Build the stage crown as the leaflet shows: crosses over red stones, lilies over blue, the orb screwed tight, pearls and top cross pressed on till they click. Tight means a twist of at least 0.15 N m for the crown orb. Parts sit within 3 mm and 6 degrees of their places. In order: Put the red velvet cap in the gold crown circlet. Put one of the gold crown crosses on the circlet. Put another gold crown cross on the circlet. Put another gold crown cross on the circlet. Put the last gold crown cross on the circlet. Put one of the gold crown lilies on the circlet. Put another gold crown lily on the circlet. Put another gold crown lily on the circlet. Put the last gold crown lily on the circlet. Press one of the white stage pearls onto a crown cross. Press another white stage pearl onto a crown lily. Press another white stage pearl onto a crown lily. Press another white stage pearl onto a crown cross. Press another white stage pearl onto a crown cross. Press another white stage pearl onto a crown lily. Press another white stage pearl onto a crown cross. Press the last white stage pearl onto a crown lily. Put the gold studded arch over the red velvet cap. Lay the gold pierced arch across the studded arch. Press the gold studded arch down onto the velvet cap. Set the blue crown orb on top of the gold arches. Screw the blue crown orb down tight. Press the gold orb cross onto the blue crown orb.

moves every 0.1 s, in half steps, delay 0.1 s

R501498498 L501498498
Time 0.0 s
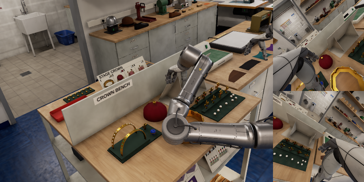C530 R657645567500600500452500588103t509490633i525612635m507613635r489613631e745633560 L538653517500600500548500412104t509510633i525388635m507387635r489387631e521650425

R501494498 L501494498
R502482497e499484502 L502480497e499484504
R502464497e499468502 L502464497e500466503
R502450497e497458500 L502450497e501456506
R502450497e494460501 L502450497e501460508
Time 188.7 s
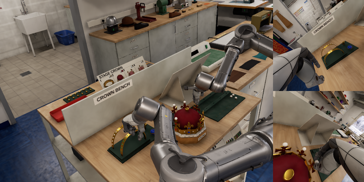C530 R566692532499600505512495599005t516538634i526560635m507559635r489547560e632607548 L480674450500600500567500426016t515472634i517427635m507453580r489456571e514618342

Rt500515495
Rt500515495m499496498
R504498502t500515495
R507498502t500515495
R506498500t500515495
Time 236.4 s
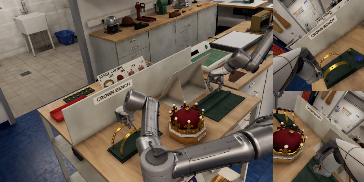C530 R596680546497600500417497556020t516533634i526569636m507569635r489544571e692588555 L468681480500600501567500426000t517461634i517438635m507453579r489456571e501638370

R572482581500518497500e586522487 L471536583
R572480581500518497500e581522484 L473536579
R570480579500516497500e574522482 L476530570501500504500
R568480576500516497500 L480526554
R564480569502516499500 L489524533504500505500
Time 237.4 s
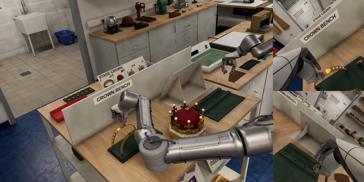C530 R625674580500600499433501574020t516533634i526569636m507569635r489544571e727597547 L458694504498600502566503425002t516463634i517436635m507453580r489456571e500651398

hold
hold
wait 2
R500498497
R499498496 L500498497
hold
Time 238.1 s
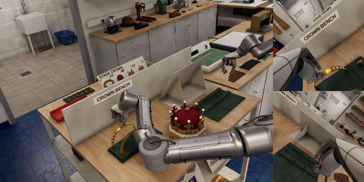C530 R625674580500600499433501575020t516533634i526569636m507569635r489544571e727597547 L458694504498600502566503425002t516463634i517436635m507453580r489456571e500651398

L500498497
hold
hold
L502510496
L499522493
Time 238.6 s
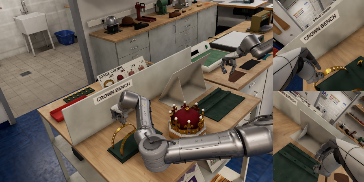C530 R625674580500600499433501574020t516533634i526569636m507569635r489544571e727597547 L458694504498600502566503425002t516463634i517436635m507453580r489456571e500651398

L498526494
L500522497
L503514497
R502498499
L502500499
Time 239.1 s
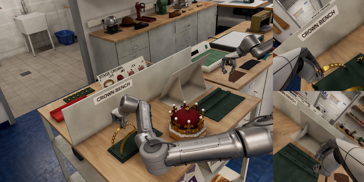C530 R624674580500600499433501574020t516533634i526569636m507569635r489544571e727597547 L458700504498600502567503425002t516463634i517436635m507453580r489456571e501654397

hold
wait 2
L500502497
L500504497
L502506499
L502508499
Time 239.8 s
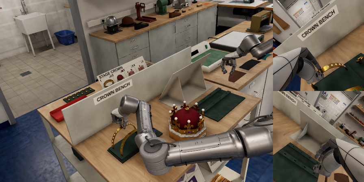C530 R625674580500600499433500574020t516533634i526569636m507569635r489544571e727597547 L458701504498600502566503425004t516463635i517435635m507453580r489456571e501654397

Li500501500
Lt500499499
Li500502500
hold
Lt500498499i500504499
L500498497t500493499i501507498m500500499r500500499
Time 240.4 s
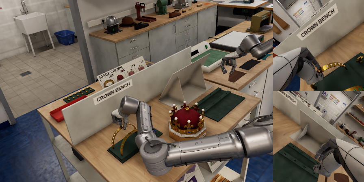C530 R624674580500600499433501574020t516533634i526569636m507569635r489544571e727597547 L458702504498600502566503425005t516465634i517435636m507453580r489456571e501655397

Lt501489497i502511496m500500496r500500497
Lt501487496i502512496r500500497
Lt501488496m500500497r500500497
Lt501488497m500500497r500500497
Lt501488497m500500497r500500497
Lt501488497m500500497r500500497
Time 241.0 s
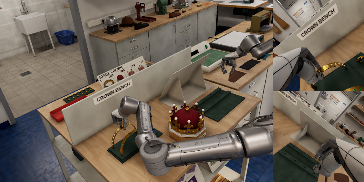C530 R624674580500600499433501574020t516533634i526569636m507569635r489544571e727597547 L458702504498600502567503425003t516463634i517436635m507452576r489456567e501655397

Lt501488496m500500497r500499497
L502496499t501485495i502514495m500500497r500499497
L502482499t503477491i504522491m500500497
L502464499t503472489i505527488m500500497r500499498
L503446497t503472489m500499497
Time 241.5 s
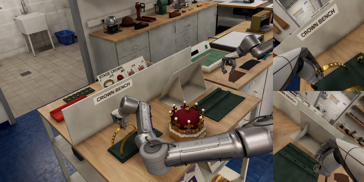C530 R624674580500600499433501574020t516533634i526569636m507569635r489544571e727597547 L458701504498600502567503425002t516463634i517436635m507452571r489455562e501654397

L505436496t503473489r500499499
L509422498500502500500t503473489r500499499
L517414501t503473489
L529414504499502498500t503473489
L544418505499504498500t503473489e498458507
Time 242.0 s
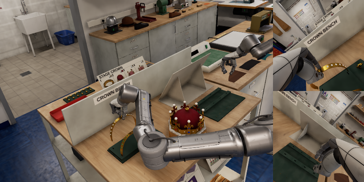C530 R624674580500600499433501574020t516533634i526569636m507569635r489544571e727597547 L459683504497600503566504425002t516462634i518436635m507451568r489454560e499646397

L561428506500506500500t503473489
L572440507500508500500t503472489
L580454510500508500500t503472489
L587468512499506498500t503473488
L590478513499506498500t503473488
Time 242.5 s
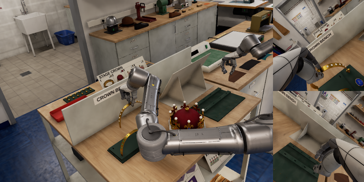C530 R625674580500600499433501574020t516533634i526569636m507569635r489544571e727597547 L476665506497600503562504421002t516462634i518436635m507451568r489454560e499638398

L593484513499508498500t503473488
L594486512499508498500t503473489
L594486512500506500500t503473489e503492529
L591486511500506500500t504473489
L593488513500508497500t504473489
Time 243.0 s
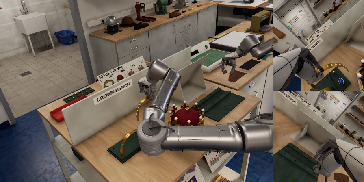C530 R624674580500600499433501574020t516533634i526569636m507569635r489544571e727597547 L501661511497600503557504418002t517462634i518436635m507451568r489454560e499636403

L593486513500508497500t504473489
L591486511500506500500t504473489
L591486511500506500500t504473489
L593486510499508498500t504473489
L590486510499508498500t504473489
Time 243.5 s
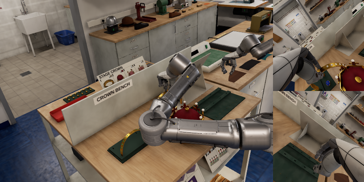C530 R625674580500600499433501574020t516533634i526569636m507569635r489544571e727597547 L526658515497600503552504415002t517462634i518436635m507451568r489454560e501635414

L586488511500506500500t504473489
L573498509500506500500t504473489
L556508504t504473489e513502536
L533520501t504473489e508510519
L511522498499502498500t504473489e502512506
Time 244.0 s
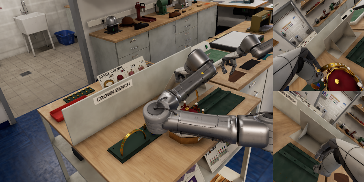C530 R625674580500600499433501574020t516533634i526569636m507569635r489544571e727597547 L547657518498600503547504412002t517462634i518436635m507451568r489454560e505634427

L502514496
hold
hold
hold
L499510496503496500500
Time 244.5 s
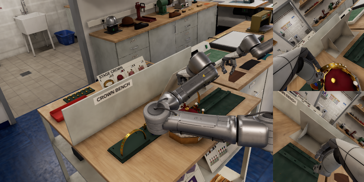C530 R625674580500600499433501574020t516533634i526569636m507569635r489544571e727597547 L549661518498600502546503411002t517462634i518436635m507451568r489454560e506636428

L499526496504492499500
L500544494
L500556494
L500556497
L500548497
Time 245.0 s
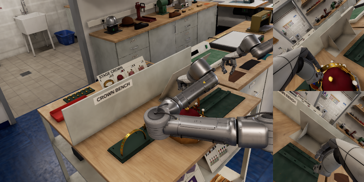C530 R625674580500600499433501574020t516533634i526569636m507569635r489544571e727597547 L548670518498600504549504413002t517462634i518436635m507451568r489454560e506643427

L500538494
L500526494
L500514497
hold
hold
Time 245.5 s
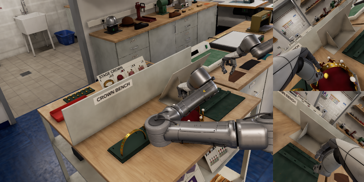C530 R625674580500600499433501574020t516533634i526569636m507569635r489544571e727597547 L549680518499600504549504413002t517462634i518436635m507451568r489454560e506649426

hold
hold
L499496496
hold
L499496496
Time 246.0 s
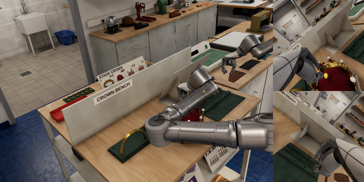C530 R625674580500600499433501574020t516533634i526569636m507569635r489544571e727597547 L549680518498600504549504413002t517462634i518436635m507451568r489454560e506649426

hold
hold
L500500497500496500500
L500500497500492500500
L500500497500488500500
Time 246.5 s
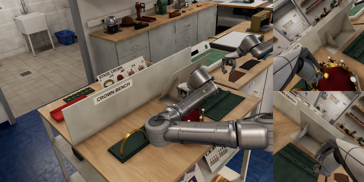C530 R625674580500600499433501574020t516533634i526569636m507569635r489544571e727597547 L548680518498600504550504414002t517462634i518436635m507451568r489454560e506649426

L502500496500482500500
L502498496501480502500
L500498497500480503500e508496522
L500498497500480500500
L502498496500484500500
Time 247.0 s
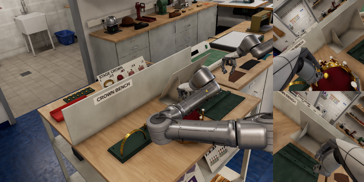C530 R625674580500600499433501574020t516533634i526569636m507569635r489544571e727597547 L548680518497600504563505423002t517462634i518436635m507451568r489454560e508650430

L502498496500492500500
L499498496
hold
hold
hold
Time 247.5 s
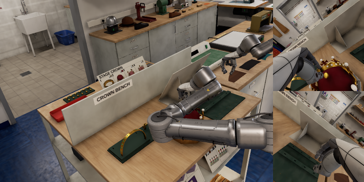C530 R625674580500600499433500574020t516533634i526569636m507569635r489544571e727597547 L548681518497600504569504428002t517462634i518436635m507451568r489454560e509650432

hold
hold
L502500499
hold
L502502496
